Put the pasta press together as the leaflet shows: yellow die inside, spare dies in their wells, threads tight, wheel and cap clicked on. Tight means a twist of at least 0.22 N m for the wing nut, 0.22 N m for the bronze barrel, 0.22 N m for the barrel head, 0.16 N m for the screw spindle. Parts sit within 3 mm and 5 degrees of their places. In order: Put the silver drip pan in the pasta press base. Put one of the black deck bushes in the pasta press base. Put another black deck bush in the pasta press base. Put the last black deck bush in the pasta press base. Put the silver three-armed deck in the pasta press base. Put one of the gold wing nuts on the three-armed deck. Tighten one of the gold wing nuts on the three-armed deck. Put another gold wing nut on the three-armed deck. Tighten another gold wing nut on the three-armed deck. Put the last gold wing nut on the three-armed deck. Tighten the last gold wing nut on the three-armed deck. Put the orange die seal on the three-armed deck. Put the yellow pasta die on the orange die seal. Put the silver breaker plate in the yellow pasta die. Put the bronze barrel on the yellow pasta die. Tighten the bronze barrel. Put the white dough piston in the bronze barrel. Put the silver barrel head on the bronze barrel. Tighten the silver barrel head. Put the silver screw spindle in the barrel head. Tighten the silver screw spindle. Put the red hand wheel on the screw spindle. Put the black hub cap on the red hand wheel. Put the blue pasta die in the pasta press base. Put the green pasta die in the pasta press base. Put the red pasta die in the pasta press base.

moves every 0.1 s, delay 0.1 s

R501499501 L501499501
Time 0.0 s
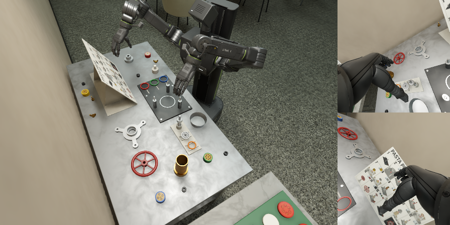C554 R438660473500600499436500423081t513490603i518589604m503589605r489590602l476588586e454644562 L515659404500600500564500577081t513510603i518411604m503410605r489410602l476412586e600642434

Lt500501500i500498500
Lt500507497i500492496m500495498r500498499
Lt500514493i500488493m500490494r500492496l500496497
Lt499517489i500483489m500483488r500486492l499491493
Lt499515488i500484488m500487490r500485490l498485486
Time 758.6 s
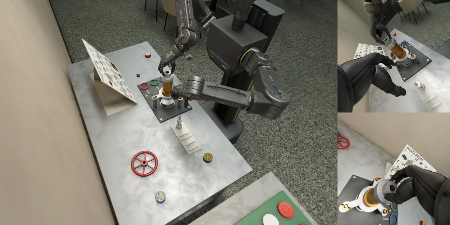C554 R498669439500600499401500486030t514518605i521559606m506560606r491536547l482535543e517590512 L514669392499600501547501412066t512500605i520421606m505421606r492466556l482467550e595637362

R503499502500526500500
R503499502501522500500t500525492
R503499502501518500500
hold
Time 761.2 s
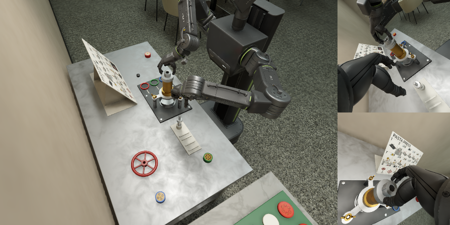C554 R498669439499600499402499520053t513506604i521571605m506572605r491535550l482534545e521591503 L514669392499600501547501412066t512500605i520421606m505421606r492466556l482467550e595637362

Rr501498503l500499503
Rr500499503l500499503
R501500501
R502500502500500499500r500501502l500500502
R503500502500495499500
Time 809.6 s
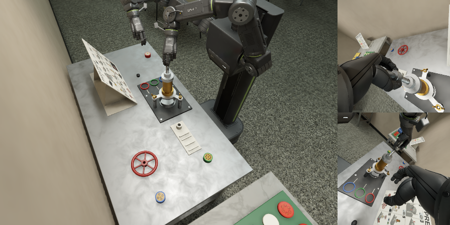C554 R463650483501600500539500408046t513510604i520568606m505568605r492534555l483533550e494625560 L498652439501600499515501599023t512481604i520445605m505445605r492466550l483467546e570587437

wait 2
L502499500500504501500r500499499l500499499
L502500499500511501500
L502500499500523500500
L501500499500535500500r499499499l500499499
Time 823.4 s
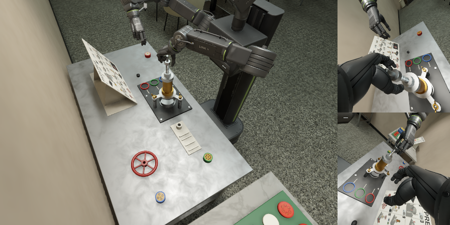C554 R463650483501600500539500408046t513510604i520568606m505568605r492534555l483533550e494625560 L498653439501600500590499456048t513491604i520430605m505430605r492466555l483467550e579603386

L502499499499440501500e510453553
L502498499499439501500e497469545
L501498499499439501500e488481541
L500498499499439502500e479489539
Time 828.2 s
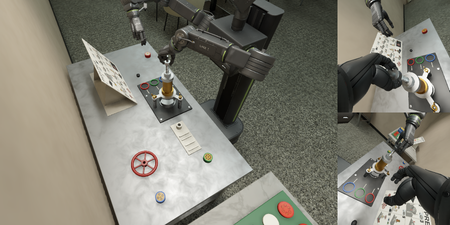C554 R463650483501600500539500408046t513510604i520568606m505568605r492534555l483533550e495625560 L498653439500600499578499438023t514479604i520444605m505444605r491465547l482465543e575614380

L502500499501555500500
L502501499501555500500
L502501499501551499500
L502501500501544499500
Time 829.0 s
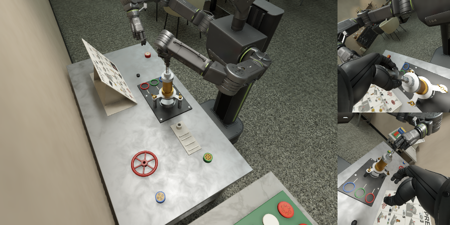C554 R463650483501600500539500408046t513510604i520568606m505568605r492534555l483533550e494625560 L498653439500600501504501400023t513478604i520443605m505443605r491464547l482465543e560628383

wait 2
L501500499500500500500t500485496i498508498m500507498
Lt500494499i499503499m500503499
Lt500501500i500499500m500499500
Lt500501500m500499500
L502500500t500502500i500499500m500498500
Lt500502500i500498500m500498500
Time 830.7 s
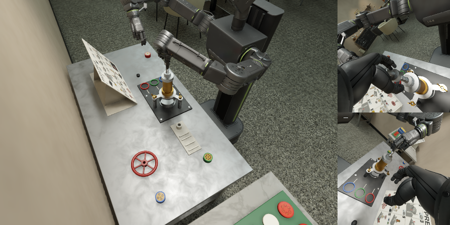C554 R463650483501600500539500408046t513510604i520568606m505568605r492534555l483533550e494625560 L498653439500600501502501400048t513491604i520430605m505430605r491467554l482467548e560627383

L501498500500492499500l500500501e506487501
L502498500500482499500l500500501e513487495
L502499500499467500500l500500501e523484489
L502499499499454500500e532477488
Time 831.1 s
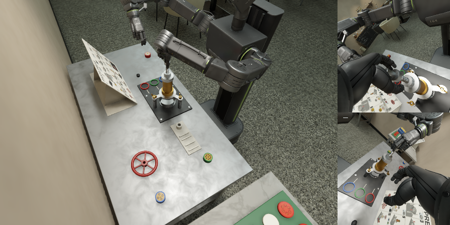C554 R463650483501600500539500408046t513510604i520568606m505568605r492534555l483533550e495625560 L497653439501600500509500400048t513491604i520430605m505430605r491467555l482467549e562624383

L502499500500445501500e536469492
L502499500500441501500l501500501e537461501
L502499501501440501500e535453513
L502499500500440501500e531446526
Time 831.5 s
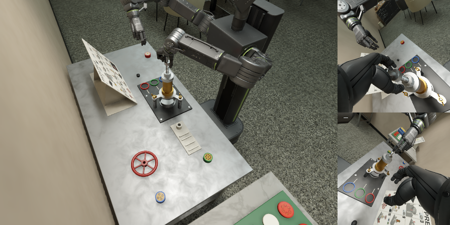C554 R463650483501600500539500408046t513510604i520568606m505568605r492534555l483533550e494625560 L498653439501600499565499424048t513491604i520430605m505430605r491467555l482467550e575612381

L502499500500440501500e527442541
L502499499500440501500e520445550
L502499499499440502500e509457549
L501498499499439502500e498470546
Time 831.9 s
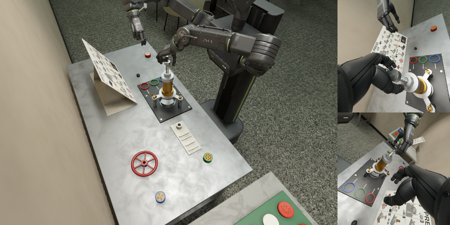C554 R463650483501600500539500408046t513510604i520568606m505568605r492534555l483533550e494625560 L498653439502600500596498471048t513491604i520430605m505430605r491467556l482467550e581598390

L501498499498439502500e487481542
L500498499498439501500e478491537
L500499500498439501500e473494540
L501499500499439501500e472495546
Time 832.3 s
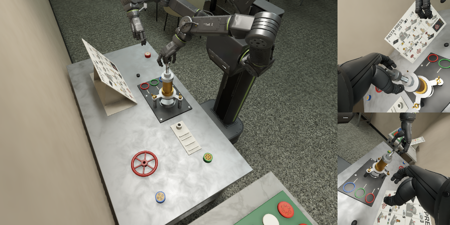C554 R463650483501600500539500408046t513510604i520568606m505568605r492534555l483533550e494625560 L498653439501600500593499536048t513491604i520430605m505430605r491467556l482467550e580590404

L501499500498439501500e474494555
L502499500498440500500e476495561
L502499500498448500500e482496565
L501499501499458500500e488497564
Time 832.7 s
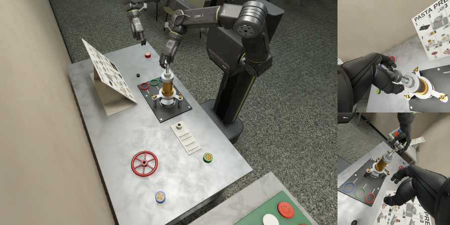C554 R463650483501600500539500408046t513510604i520568606m505568605r492534555l483533550e494625560 L498653439501600500552500586048t513491604i520430605m505430605r491467556l482467550e572588419

L501499500499472500500e494499549
hold
hold
Lt499497500i500502500m500502500
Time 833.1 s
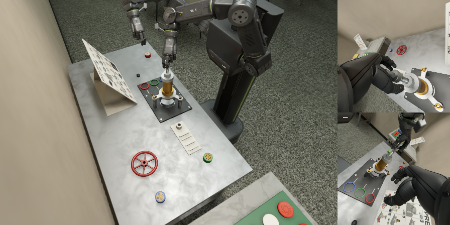C554 R463651483501600500539500408046t513510604i520568606m505568605r492534555l483533550e494625560 L498653439501600499516500599048t513491604i520430605m505430605r491467556l482467550e570587435

Lt499492500i500508500m500508500
Lt500488500i500512500m500512500
Lt500489500i499512500m500512500
Lt500490500i499512500m500512500
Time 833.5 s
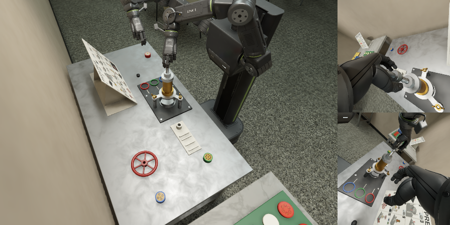C554 R463650483501600500539500408046t513510604i520568606m505568605r492534555l483533550e494625560 L498653439501600499515501599031t513483604i520439605m505439605r491467556l482467550e570588436

Lt500501500i500501500m500499500
Lt501493498i500501499m500502498r500499499l500500499
Lt501485496i499504498m500505497r500500497l500500498
Lt502480494i499507498m500508497
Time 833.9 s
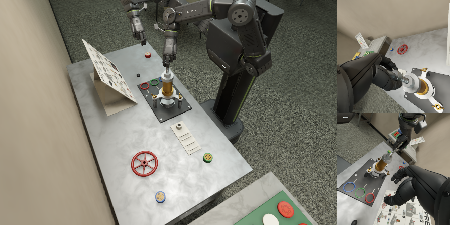C554 R463650483501600500539500408046t513510604i520568606m505568605r492534555l483533550e494625560 L498653439501600499515501599025t513481604i520443605m505443605r491466555l482467550e570588436

Ll501500498
Lt501480494i499510498m500510497r500500498l501500498
Lr500500498
Lr500500498l500500498
Lr500500498l500500498
hold
Lr500500498l500500498
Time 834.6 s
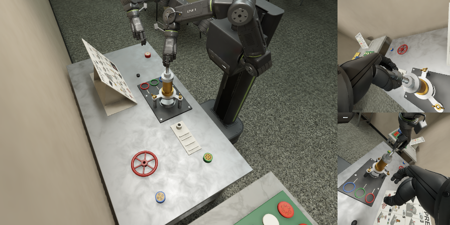C554 R463650483501600500539500408046t513510604i520568606m505568605r492534555l483533550e494625560 L498653439501600499515501599023t513480604i520444605m505444605r492467550l482467545e570588436

hold
L502499500500504500500
L502500500500512500500
L502500500500523500500r500499499l500499499
L501500499501536500500
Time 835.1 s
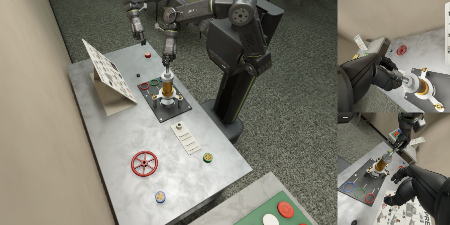C554 R463651483501600500539500408046t513510604i520568606m505568605r492534555l483533550e494625560 L498653439501600499521501598023t513479604i520444605m505444605r492467549l482467544e570587436

L502500499501545500500
L501500499501551500500
L502500499501553500500
L502500500501554500500r500499499l500499500
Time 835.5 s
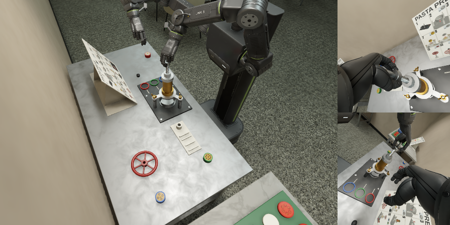C554 R463650483501600500539500408046t513510604i520568606m505568605r492534555l483533550e494625560 L498653439501600499563500577023t513480604i520444605m505444605r492466548l482466543e576585425

L502500500501555500500
L502501500501555500500
L502501499501555501500
L502500499501554501500i498509497r499499500
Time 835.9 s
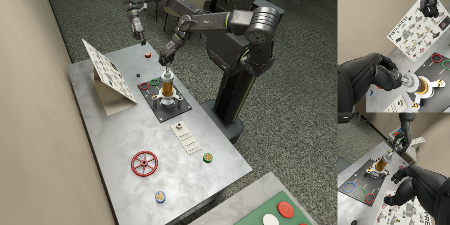C554 R463651483501600500539500408046t513510604i520568606m505568605r492534555l483533550e494625560 L498653439501600499596499528023t513479604i520444605m505444605r492465547l482465543e580589406

L501500499501554500500
L501500499501554500500
L501501498501554500500
L501501498501554500500
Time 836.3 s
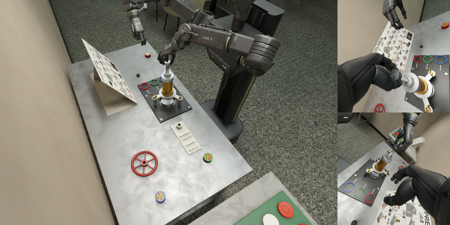C554 R463650483501600500539500408046t513510604i520568606m505568605r492534555l483533550e494625560 L498653439501600499595499470023t513479604i520444605m505444605r491465547l482465543e579601388

L501501498501554500500
L501501498502555499500
L501501499502555499500
L501501499502555499500
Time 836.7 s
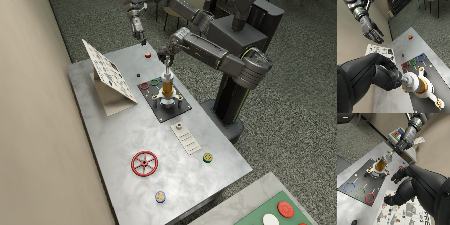C554 R463650483501600500539500408046t513510604i520568606m505568605r492534555l483533550e494625560 L498654439500600499563499422023t514479604i520444605m505444605r491465547l482465543e572617379

L501501499501551500500
L501501499501543500500
L501501499501532499500
L501501499501519499500
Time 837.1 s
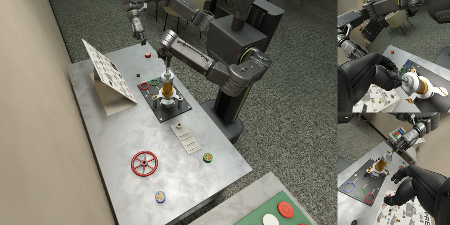C554 R463650483501600500539500408046t513510604i520568606m505568605r492534555l483533550e494625560 L498654439500600500511500401023t514479604i520443605m505444605r491465547l482465543e561629382

Lt498481494
hold
hold
hold
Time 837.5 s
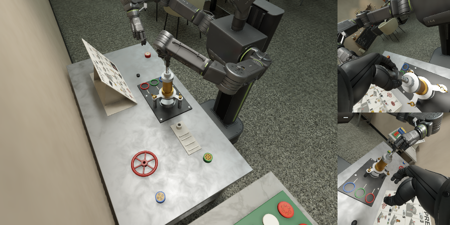C554 R463650483501600500539500408046t513510604i520568606m505568605r492534555l483533550e494625560 L498654439500600501502501400023t513479604i520443605m505443605r491465547l482465543e559628383

L501500499500500500500t499485496i499508498m500508498
Lt500494499i500503499m500503499
Lt500501500i500499500m500499500
Lt500501500i500499500
Lt500502500i499499500m500499500
Lt500502500i499498500m500498500
Lt500505500i500495500m500495500r500500501l500500501
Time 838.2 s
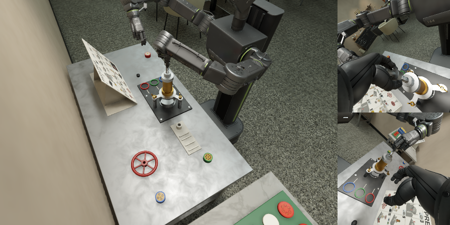C554 R463651483501600500539500408046t513510604i520568606m505568605r492534555l483533550e494625560 L498654439500600501502501400027t514481604i520441605m505441605r491465547l482465543e560628383

Lt499510500i500489500m500489500l501502502
L502499500i500491500r500501505l501503503
Lm500494500r500501503l500501503
Li500499500l500500503
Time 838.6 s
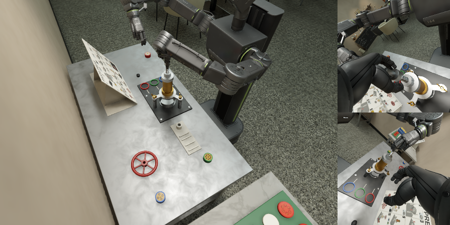C554 R463650483501600500539500408046t513510604i520568606m505568605r492534555l483533550e494625560 L498654439500600501502501400047t513490604i520431605m505430606r491466551l482467546e559628383

Lr500500502l500500502
hold
Ll500500501
L502499500499499500500r500500502l501500501e502493502
L502499501499492500500l501500501e507490499
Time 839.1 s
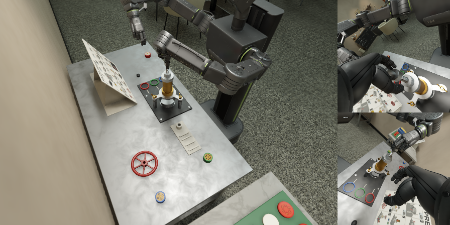C554 R463650483501600500539500408046t513510604i520568606m505568605r492534555l483533550e494625560 L498654439500600501502501400048t513491604i520431605m505430606r491466553l482467548e560628383

L502499500499482500500l500500501e514487494
L502499500500467500500r500500501l500500501e523484489
L501499499500454501500l500500501e531478488
L501499499500445501500e536470492
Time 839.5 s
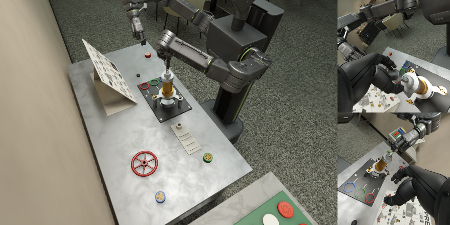C554 R463650483501600500539500408046t513510604i520568606m505568605r492534555l483533550e494625560 L498654439501600500518499402048t513491604i520431605m505430606r491466554l482467549e563624382

L502498500500442501500r500501501e536462500
L502498500500440501500e534454511
L502499500500440502500e530447523
L501499500500440502500e525443537
